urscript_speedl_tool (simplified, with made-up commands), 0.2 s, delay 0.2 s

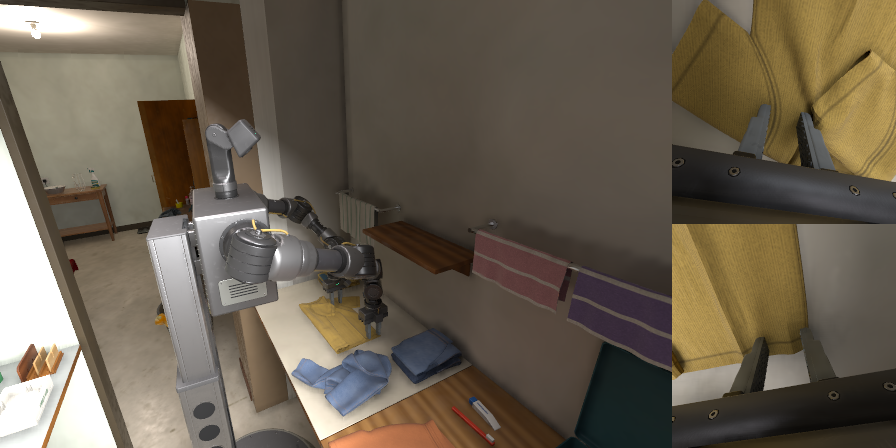R 109 859 1115, 0 100 0, 88 0 48, 36. L -40 856 1355, 0 100 0, -87 0 -49, 30. Base. Camera 874, -2 33 94, 100 5 0

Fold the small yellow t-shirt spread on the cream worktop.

right: speedl(in_tool([0.000, 0.000, 0.000, 0.00, 0.00, 0.00]), a=5)
right: rq_move(173)
left: speedl(in_tool([0.005, -0.090, -0.051, 0.00, 0.00, 0.00]), a=5)
left: rq_move(185)
set_base([0.000, 0.000, 0.00])
